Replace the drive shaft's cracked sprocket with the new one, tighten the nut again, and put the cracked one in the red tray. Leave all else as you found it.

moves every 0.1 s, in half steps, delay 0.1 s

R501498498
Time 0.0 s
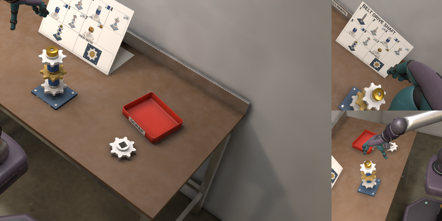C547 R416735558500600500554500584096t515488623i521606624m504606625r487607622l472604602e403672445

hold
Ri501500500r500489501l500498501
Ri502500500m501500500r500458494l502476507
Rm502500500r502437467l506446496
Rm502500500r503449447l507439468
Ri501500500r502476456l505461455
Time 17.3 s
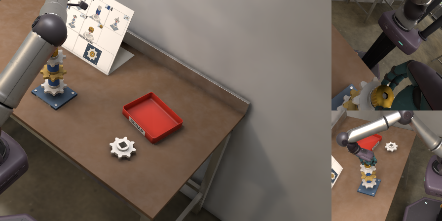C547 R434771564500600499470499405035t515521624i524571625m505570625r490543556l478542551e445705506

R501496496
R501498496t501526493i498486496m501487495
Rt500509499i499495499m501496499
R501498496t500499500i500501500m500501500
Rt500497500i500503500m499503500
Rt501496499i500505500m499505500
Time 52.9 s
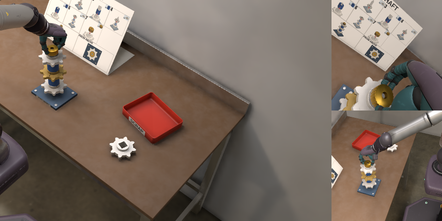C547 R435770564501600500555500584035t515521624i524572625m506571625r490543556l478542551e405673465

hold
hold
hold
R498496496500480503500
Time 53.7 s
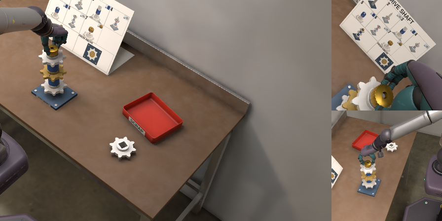C547 R435770564501600499525500597035t515522624i524572626m506571625r490543556l478542551e408673464

R498496496500430503500
R498496496500424503500
R498496496500420503500
R500496497500418503500
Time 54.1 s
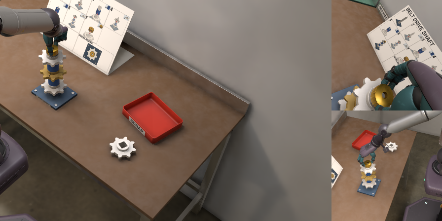C547 R435770564502600499488501599035t515522624i524572626m506571625r490543556l478542551e415674465

R498496496500416503500
R499496494499416504500
R499496494499416504500
R499496494499418504500
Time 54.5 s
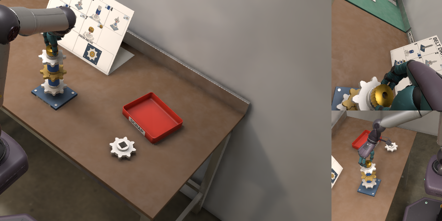C547 R435770565501600500444501583035t515522624i524572626m506571625r490543556l478542551e425676471

R499496494500418503500
R499496494499418502500
R499496494499416502500
R500496493498416503500
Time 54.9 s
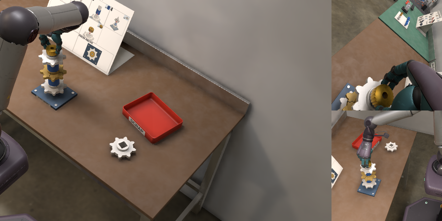C547 R434770564501600501412501548035t514521624i524572626m506571625r490543556l478542551e434682478

R500494493498418503500
R502494494499418502500
R502494494497418500500
R502494494497418500500
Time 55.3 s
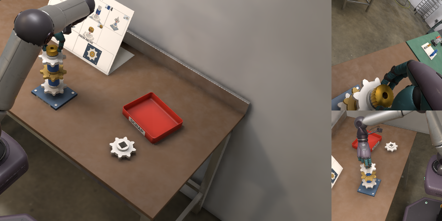C547 R434770564500600501400500502035t514522624i524572626m506571625r490543556l478542551e441688486

R502494494497418500500t506533488
R502494494497418500500
R501494496497418500500
R501494496497418500500
